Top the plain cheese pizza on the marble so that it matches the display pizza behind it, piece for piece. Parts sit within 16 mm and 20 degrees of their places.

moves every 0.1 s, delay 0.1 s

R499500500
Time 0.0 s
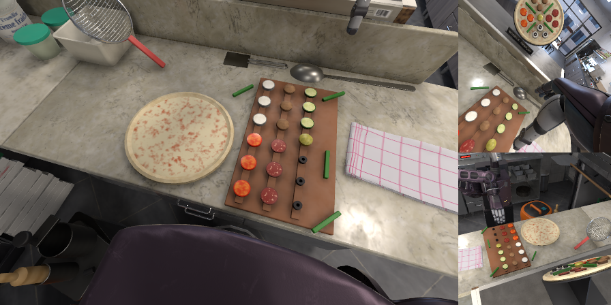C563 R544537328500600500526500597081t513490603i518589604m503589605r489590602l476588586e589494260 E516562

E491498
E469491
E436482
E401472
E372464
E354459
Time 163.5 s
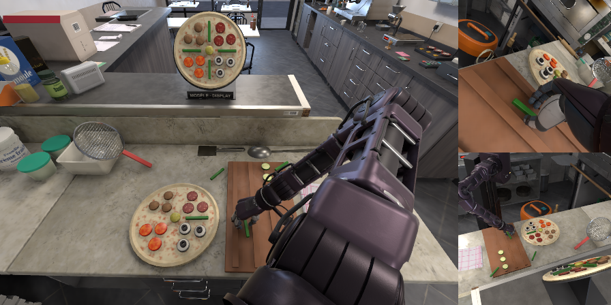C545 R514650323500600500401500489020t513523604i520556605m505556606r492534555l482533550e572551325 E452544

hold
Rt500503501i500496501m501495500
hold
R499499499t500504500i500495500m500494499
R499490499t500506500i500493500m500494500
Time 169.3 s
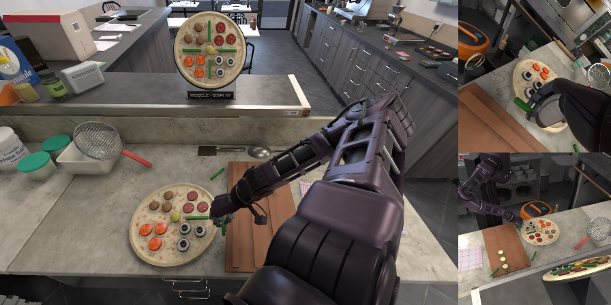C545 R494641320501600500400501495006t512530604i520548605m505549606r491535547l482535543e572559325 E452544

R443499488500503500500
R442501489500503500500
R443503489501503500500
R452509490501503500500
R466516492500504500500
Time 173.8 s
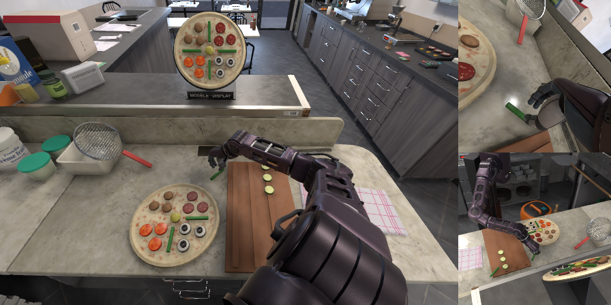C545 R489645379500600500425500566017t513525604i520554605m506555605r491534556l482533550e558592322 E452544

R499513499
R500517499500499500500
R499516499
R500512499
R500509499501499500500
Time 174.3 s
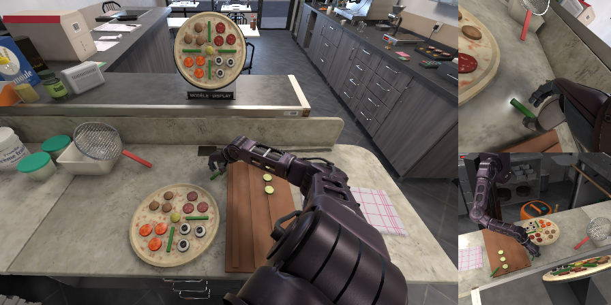C545 R489652379500600499424500565026t513520604i520558605m506559605r491534556l482533550e557595321 E452544

R500506499
hold
hold
Ri499498500m500498500
R499499499t500504501i499494500m500494500
hold
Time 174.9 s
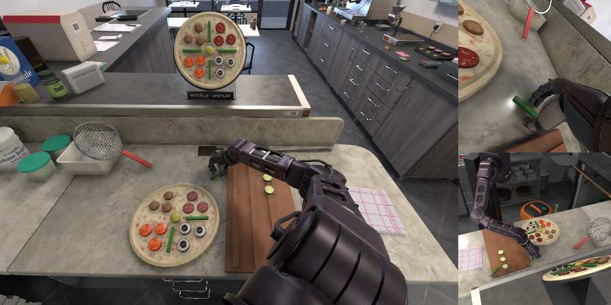C545 R489654379500600500424500565026t513520604i520558605m506559605r491534556l482533550e556596321 E452544

Rt500504500i500494500m500494500
Rt500506500i500494500m500494500
Rt500506500i500494500m500494500
Rt500505500i500494500m500494500
Rt500506500i500494500m500494500
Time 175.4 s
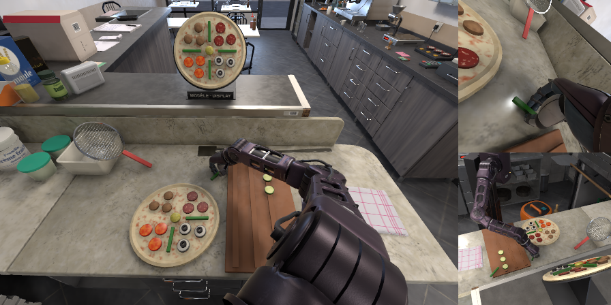C545 R489654379500600500424500565010t513526605i520549606m506549606r491534556l482533550e556596321 E452544

Rt500503499i500498499m499498499
Rt500508497i499497498m499497498r500500499
Rt501513496i499495498m499496497r500500497l500500498
Rt501515495i499494498m500494497l501500498
Rt501513496
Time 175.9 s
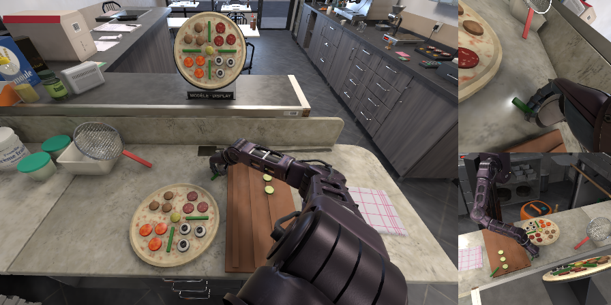C545 R489654379500600500424500565006t513528605i520547606m505547606r491534555l482533550e556596321 E452544

R500495499t501513496i498492497r500500498l501501498
R500489499r500500498
R499482498r500500498l500500498
R498477497
R496476496r500500498l500500498
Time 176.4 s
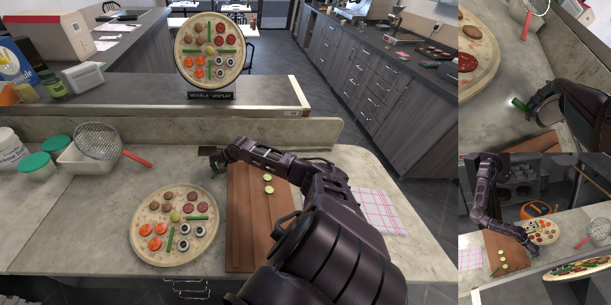C545 R489650379500600500424500565006t513529605i520546606m506547606r492534551l482534547e557594322 E452544

R493481493
R493488494
R496495496t502513496r500501498l500501498
hold
hold
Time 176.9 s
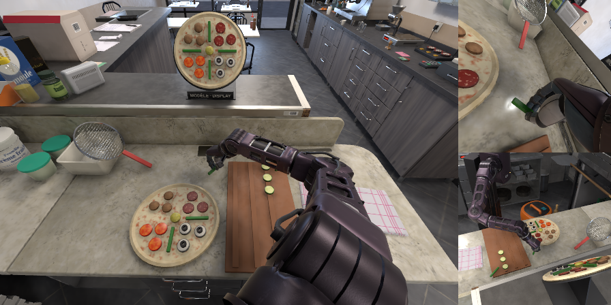C545 R487642377500600500424500565006t513529605i520546606m506547606r492534549l482534544e558591323 E452544

R498499497499499500500
R490498490500492500500r500501499
R481496482500485500500
R471495474500481500500
R466495468500481500500
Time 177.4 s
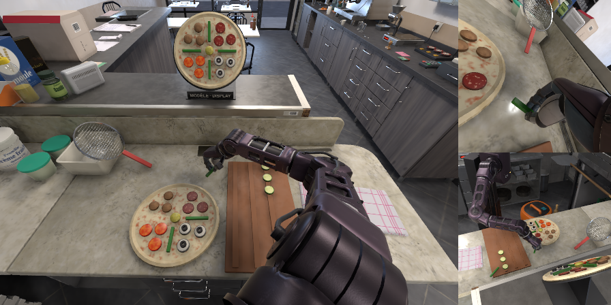C545 R483642374500600500418500557006t513529605i520546606m506547606r492535547l482535543e557591323 E452544

R463496465500481500500
R463498465500480500500
R464501466500480500500
R465504466500481500500
R469511470500481500500
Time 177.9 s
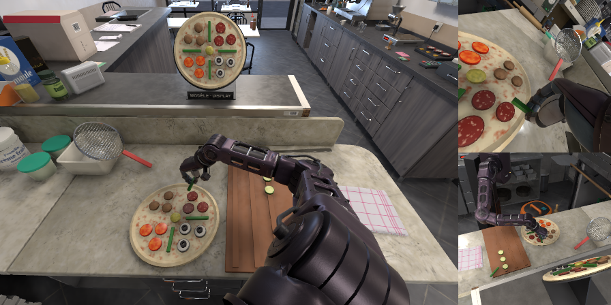C545 R466641357500600500403500525006t513529605i520546606m506547606r492536547l482535543e549596325 E452544

R477517478499483500500
R487520487499489500500
R495518495
R499515498
R501510499
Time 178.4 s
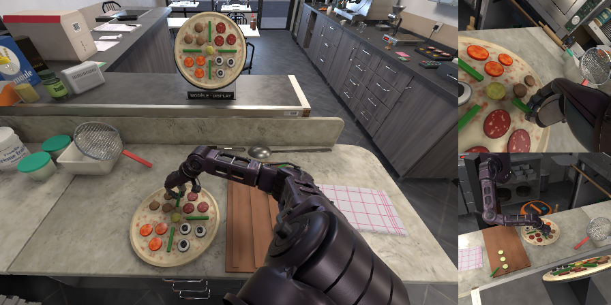C545 R456649348501600499400501502006t513529605i520546606m506547606r492536547l482535543e540601323 E452544

R501505499
hold
hold
hold
Rt501507498i499496498m499497498
Rt500499500i500499500m500499500
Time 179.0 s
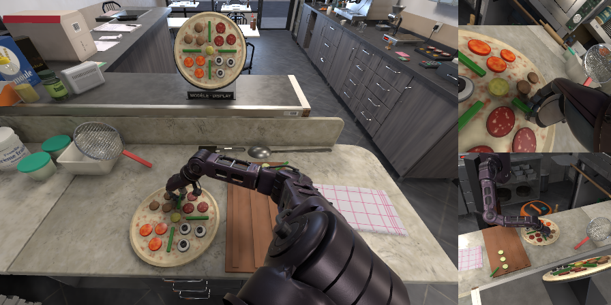C545 R456652348500600499400500502006t513529605i520546606m506547606r492536547l482535543e540602323 E452544

Rt500498500i500502500m500502500
Rt500496500i500504500m501504500
Rt500494500i500509500m500508500r500500501l500500501
Rt500496500i500508500r500498503l501498502
Rt500499500i500505500m499504500r500499505l500499504
